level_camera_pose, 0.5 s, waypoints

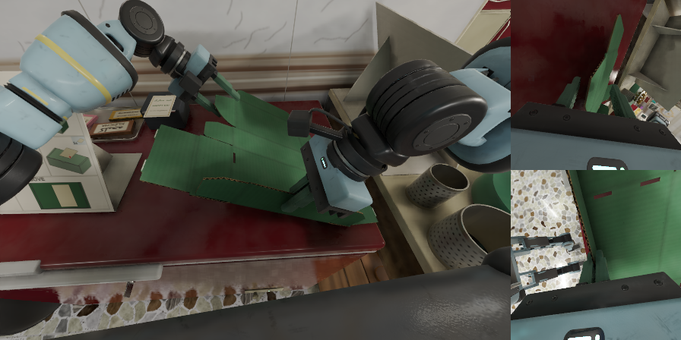R 58 295 158, -48 87 -3, -5 0 100, 3. L -73 276 425, 67 74 2, 74 -67 6, 55. Base. Head -8 52. Camera 427, 0 79 61, 100 0 0
R515574289452587497495500600003 L482569356567574502574433506055 B500500500 E500500

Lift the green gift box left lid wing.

R514574289451587497495501600000 L483571356567574502574433506040
